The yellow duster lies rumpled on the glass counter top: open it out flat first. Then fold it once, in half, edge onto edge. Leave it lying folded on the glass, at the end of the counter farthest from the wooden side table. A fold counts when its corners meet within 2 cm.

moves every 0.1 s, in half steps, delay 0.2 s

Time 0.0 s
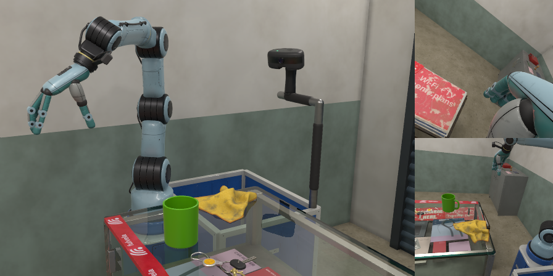C515 R407564524500600500412500452114t518487647i525624648m505625649r485625645l467623622e449514650

hold
R509502500500496500500t500503501i500496501m500496500r500496500l500497501
R522508498500490500500t500507501i500493501m500493500r500493500l500495503
R540516496500480500500t500510501i500490500m500490500r500490500l500493504
R559522495500470500500t500511500i500490500m500489500r500490500l500494503
R575528494498462499500t500510500i500490500m500489500r500489500l501494503
R587532493498458499500t500510500i500490500m500489500r500489500l500495502
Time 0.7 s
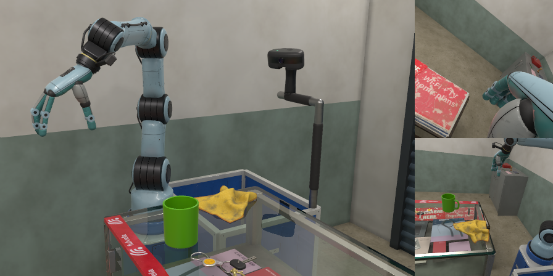C515 R411565524500600500416500446101t518496648i525614649m505616649r485616645l466617626e449515652

R592534491498454499500t500511500i500490500m500489500r500489500l500494502
R595536491498454499500t500501500i500501500m500499500r500495500l500493502
R597536492498452499500t500505500i500499500m500499500r500495500l500492501
R597536492499452497500t500499500i500498500m500498500r500499500l500497500
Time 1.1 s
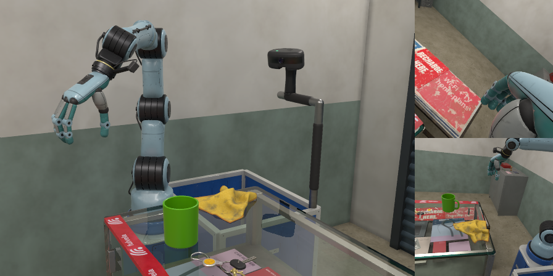C515 R425570523499600500432499427075t518509648i525602649m505602649r485602645l467608629e448516657

R597536492499452497500t500503500i500496500m500495500r500497500l500497500
R595536491499454497500t500503500i500496500m500495500
R595536491498454499500i500496500
R595538491499452497500t500500499i500500499m500499500l500499500
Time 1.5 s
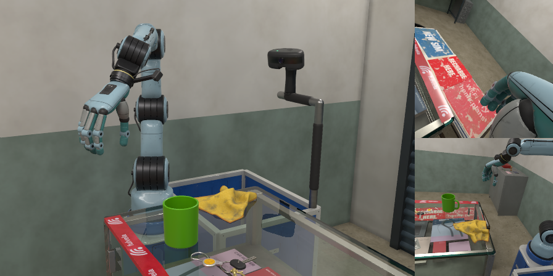C515 R441577521499600499454499411073t518510648i525601649m505600649r485600645l467602630e446516659

R597536492499452497500t500506500i500497500m500498500
R595536491499452497500t500501500i500499500m500499500
R597536492499452497500t500504500i500497500m500499500
R595536491499452497500t500499500i500501500m500501500
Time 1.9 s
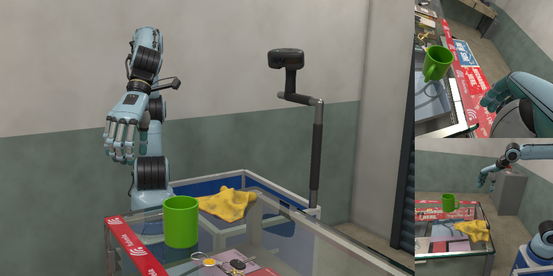C515 R455582520499600499477499403068t518512648i525599649m505598649r485599645l467601630e444516658

R595536491499454497500i500501500
R595536491499454497500i500501500
R595538491499454497500
R595536491499452497500
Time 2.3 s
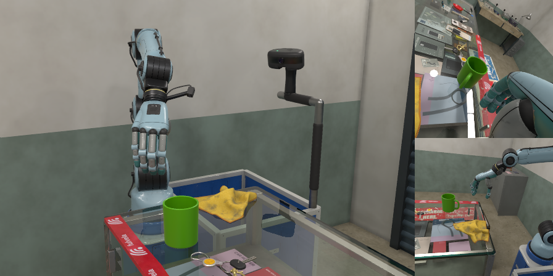C515 R473589518500600499507499400066t518514648i525598649m505598649r485599645l467601630e444516653

R597536492499452497500
R595536491499452497500
R595538491499454497500
R593538490499454497500
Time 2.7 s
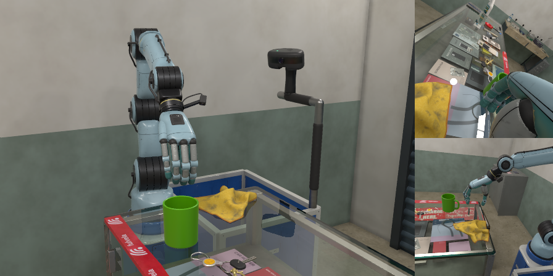C515 R489595517500600499534499406066t518514648i525598649m505598649r485599645l467601630e445515645

R583546491499458497500
R565560493499468497500
R542568497501480498500
R522566498
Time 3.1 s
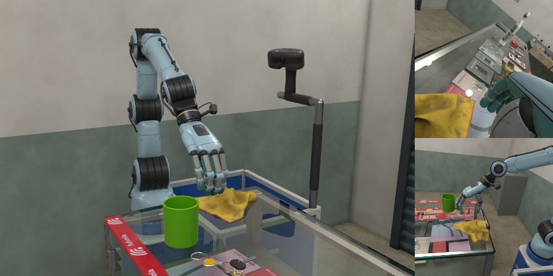C515 R503600515500600498555498417066t518514648i525598649m505598649r485599645l467601630e447516638

R507552499
hold
R500512500
hold
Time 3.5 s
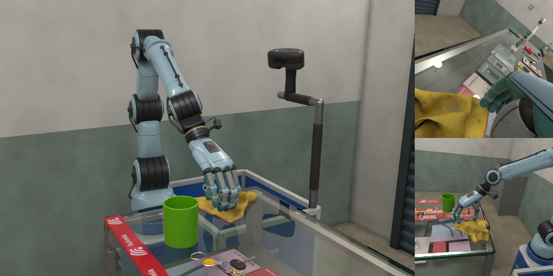C515 R508612515501600499562499422066t518514648i525598649m505598649r485599645l467601630e449517632

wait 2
R500500500
R500504500
R500510500
R500514500
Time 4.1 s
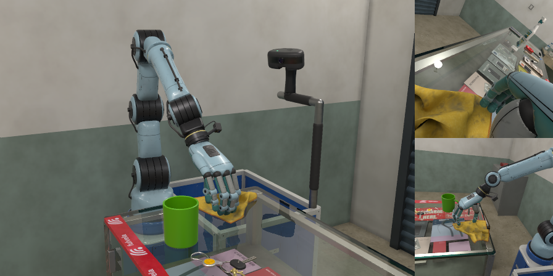C515 R508613515501600499562498422066t518514648i525598649m505598649r485599645l467601630e449517631

R500514500
R500514500
R500514500
R500500500
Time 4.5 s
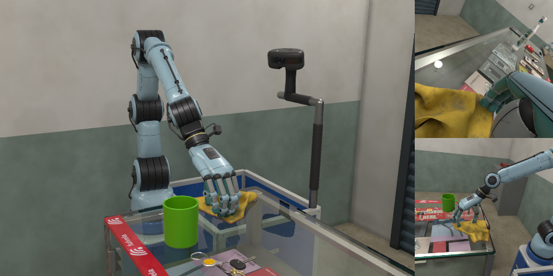C515 R508615515501600499562498422066t518514648i525598649m505598649r485599645l467601630e450517631

hold
hold
hold
hold
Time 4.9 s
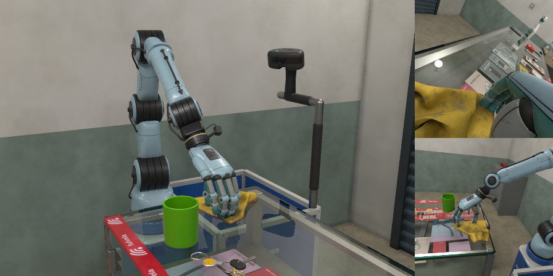C515 R508615515501600499562499422066t518514648i525598649m505598649r485599645l467601630e450517631

hold
R500502500498500499500t499500500
R500504500498498499500
R502504496498490499500
R504504493498482499500
R506504485500472500500
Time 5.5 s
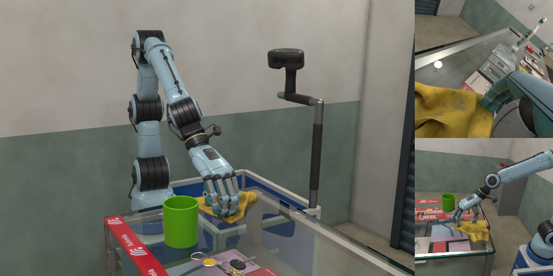C515 R508615515501600498563498423067t518514648i525598649m505598649r485599645l467601630e450517631

R507504481500462500500
R509504478500456500500
R509504478498452499500
R511504479499452497500
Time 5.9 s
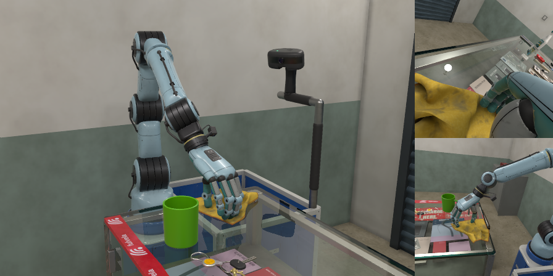C515 R509615512501600498577498436067t518513648i525598649m505598649r485599645l467601630e451518625

R513502480499452497500
R514502478501452498500t500501500
R516502477501452498500
R520502479501452498500
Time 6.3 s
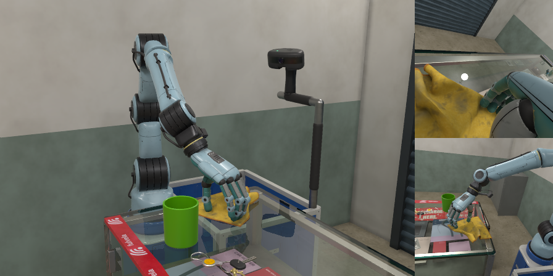C515 R511615508501600498592498460067t518513648i525598649m505598649r485599645l467601630e453520616

R522502480501452498500t500501500
R523502482501452498500
R523502482501450498500
R524502483501450498500t500501500
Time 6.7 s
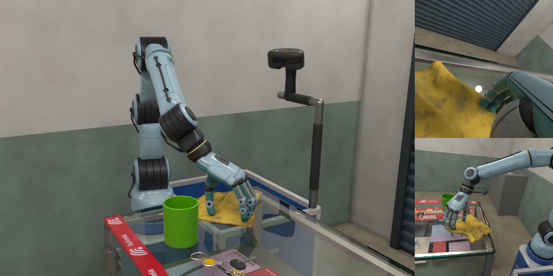C515 R514615505502600499599498483067t518513648i525598649m505598649r485599645l467601630e455522607

R525502482500452500500
R525502482500452500500
R524502483500452500500
R526502484503452499500
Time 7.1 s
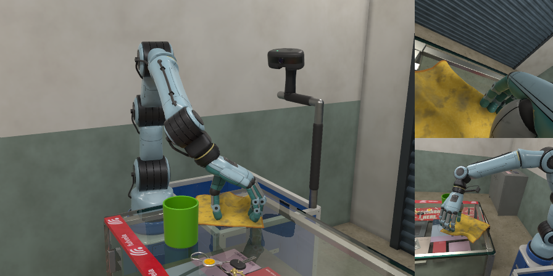C515 R519615502502600499599498515066t518514648i525598649m505598649r485599645l467601630e460527594

R527502482503452499500
R530502482503452499500
R532502481500452500500
R534502482500452500500
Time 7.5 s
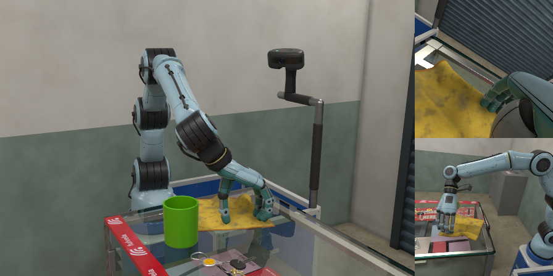C515 R523615499502600500591498542066t518514648i525598649m505598649r485599645l467601630e464532583

R534502482500452500500
R532502481502452501500
R533502479502454501500
R535502471502460501500
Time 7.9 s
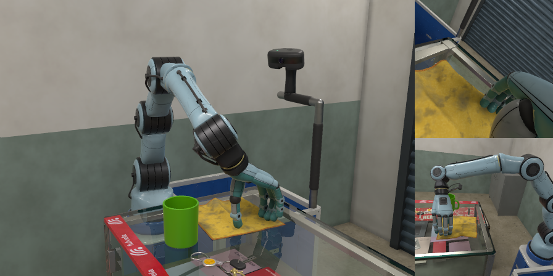C515 R528615497502600500578499563066t518514648i525598649m505598649r485599645l467601630e469536575

R537502463500468500500
R536502456500476500500
R531502453500482500500
R521502464t499500500
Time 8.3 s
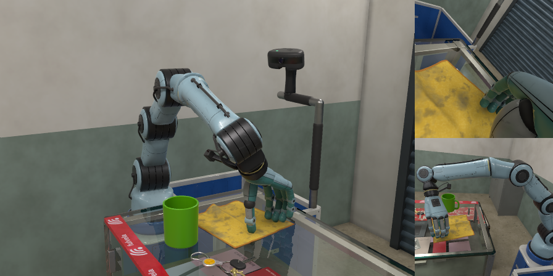C515 R534615492501600500562499579066t518514648i525598649m505598649r485599645l467601630e476544565

Rt499499500
hold
hold
hold
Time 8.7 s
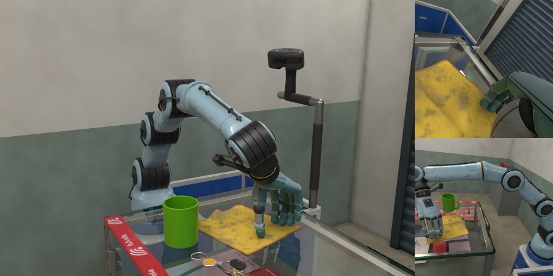C515 R537615486501600501557499582066t518514648i525598649m505598649r485599645l467601630e481551558

R503502515501506498500
R506502532501514498500
R508502545503522499500
R510502546502524501500t501500501
R510502537500524500500t502501501
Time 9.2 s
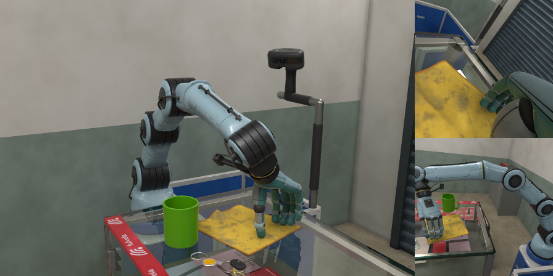C515 R538615489502600501560499580068t516513648i525598649m505598649r485599645l467601630e479547562

R510502528500520500500
Rt502504500i500498500m500499500r500497500l500497500
Rt501509499i500496500m500498500r500494500l500494500
R501502503t502515499i500493500m500496500
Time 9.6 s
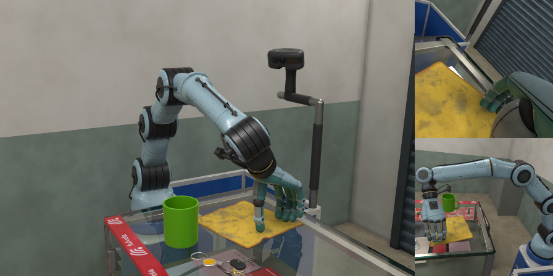C515 R540615495501600500570499572068t517512649i525598649m505598649r485599645l467601630e478542568

Rt501514498i500493499m500495499r500495500l500496500
Rt501508499i500494499m500495499r500494500l500495500
Ri500496500m500495500r500493500l500494500
Rt500499501r500494500l500494500
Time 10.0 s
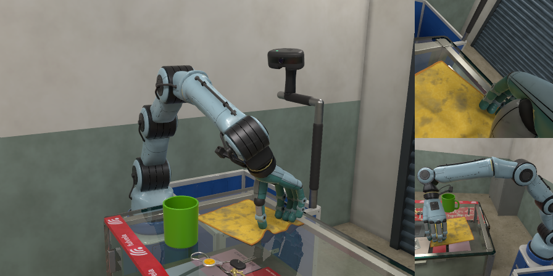C515 R540615496501600501571499571048t518526647i525590649m505593649r485592645l467594630e477542569

Rt500498501r500496500l500496500
Ri500499500m500498500r500497500l500496500
Ri500499500m500497500r500497500
Rt500497500m500499500r500499500l500499500
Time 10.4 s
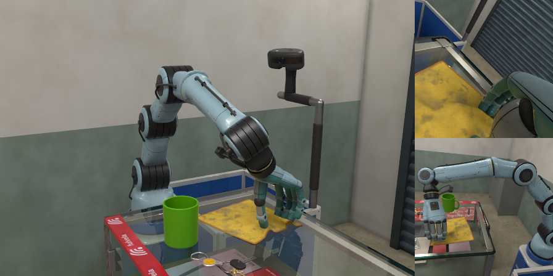C515 R540615496501600501571499571044t518526647i525587649m505589649r485584645l467586630e477542569

R502502501t500492501i500506501m500505501r500507501l500506501
R502500501t499485501i500514501m500514501r500515501l501514501
Rt500482500i500517500m500516500r500515500l500521499
R502502501t500485499m500513499r500514499
Rt500489499m500509499r500509499
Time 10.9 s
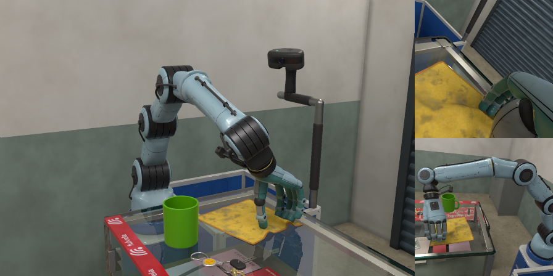C515 R540615496501600501571499571062t518517648i525596650m505597650r485594646l467596631e478542569

R502490501t500493500
R500464500t500495500m500501500l501500500
R499446497501506498500t500505500i500497500m500497500r500497500l500495501
R497446494500518500500t500512500i500493500m500492500r500493500l500492501
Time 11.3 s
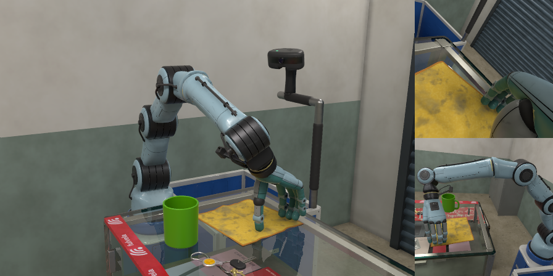C515 R540615496501600501571499571084t518504647i525604649m505607649r485604645l467608629e478542569

R494462490500532500500t500514500i500490500m500490500r500490500l500489500
R493478492500540500500t500513500i500489500m500489500r500490500l500491500
R493486492500546500500t500505500i500495500m500490500r500495500l500497500
R495488493500548500500t500503500i500496500m500495500r500496500l500498500
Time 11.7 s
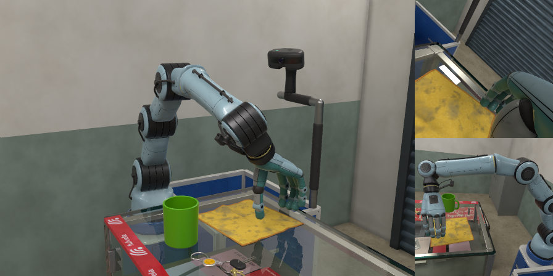C515 R540606495501600501579499562065t518515648i525596649m505599649r485597645l467597630e475539572

R493490492500548500500t500499500i500499500m500501500
R494490490498548499500t500506500i500495500m500501500
R492492489498548499500t500501500i500499500m500498500
R492492489498548499500t500503500i500498500m500499500
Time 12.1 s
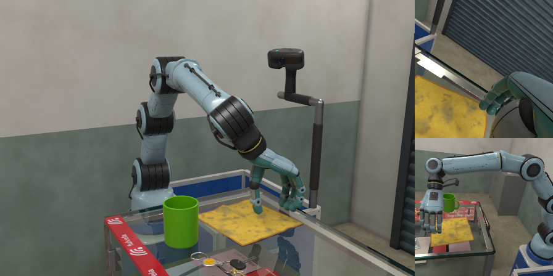C515 R539605493501600501591499541055t518519648i525591649m505592649r485592645l467594630e472536576

R491492491500548500500t500499500i500502500m500498500
R494492490499548502500
R494492490499548502500
R494492490497548501500
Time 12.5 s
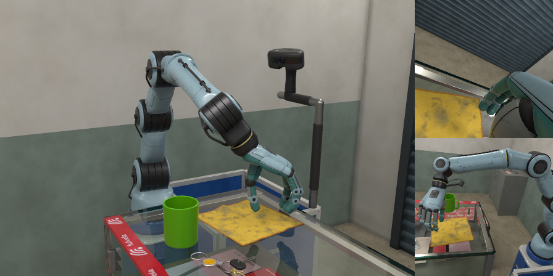C515 R538604491501600501599498514051t518521648i525589649m505592649r485591645l467594630e468531583

R492492489497548501500
R491492491498548499500
R492494489498548499500
R492494489497548501500
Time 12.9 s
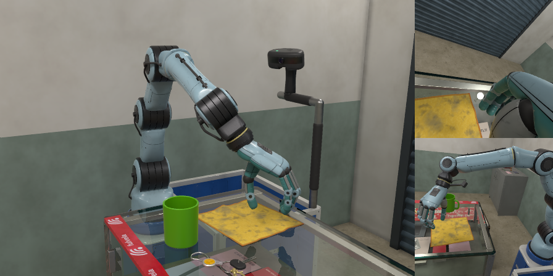C515 R536602489501600500598499482052t518521648i525591649m505591649r485591645l467594630e466527591

R492494489499550502500
R492494489499550502500
R492494489499548502500
R494494490497548501500
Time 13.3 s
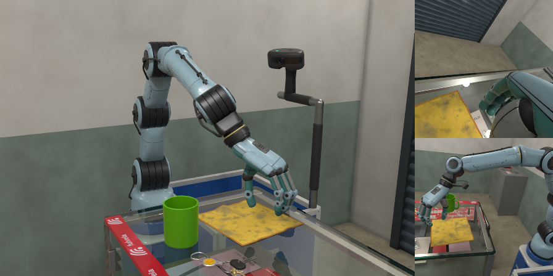C515 R535602487501600500589500455052t518521648i525591649m505591649r485591645l467594630e464525596

R494494490497548501500
R492494489497548501500
R492494489498548499500
R492498489500548500500
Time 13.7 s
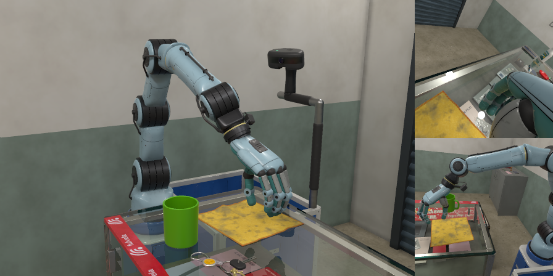C515 R534601485500600500573500431052t518521648i525591649m505591649r485591645l467594630e464523601

R492498489499548502500
R492498489499548502500
R492498489499548502500
R492498489499548502500
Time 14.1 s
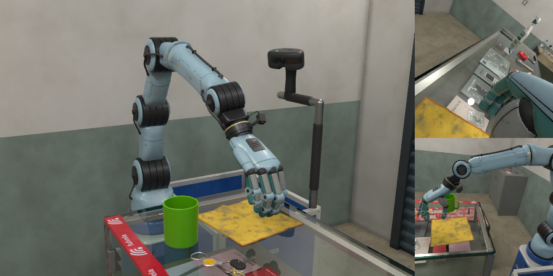C515 R532600483501600500551500414052t518521648i525591649m505591649r485591645l467594630e465522603

R492498489499548502500
R492498489499548502500
R492498489499548502500
R490500488499550502500
